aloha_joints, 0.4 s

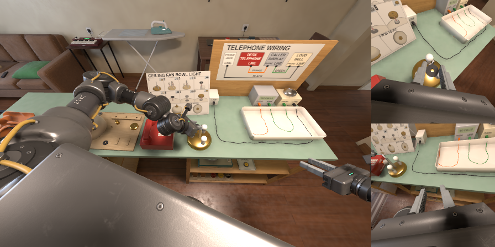R joints 94 87 -118 130 -20 -10 -101, 451 -351 230, 59 50 -64, 64 -77 0, 35. L joints 74 39 -100 131 -38 -60 -60, 497 114 185, 66 -37 -66, -49 -87 0, 31. Torso joints 816. Base. Head 22 53. Camera 119 28 703, 56 23 -80, 37 -93 0
[1.294, 0.686, -1.737, 2.283, -0.667, -1.043, -1.047, 0.28, 1.643, 1.526, -2.060, 2.274, -0.344, -0.168, -1.767, 0.31, 0.816, 0.000, 0.000, 0.000, 0.381, 0.921]

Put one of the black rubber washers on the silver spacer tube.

[1.285, 0.646, -1.716, 2.193, -0.642, -0.997, -1.091, 0.26, 1.643, 1.526, -2.060, 2.274, -0.344, -0.169, -1.767, 0.31, 0.816, 0.000, 0.000, 0.000, 0.382, 0.920]
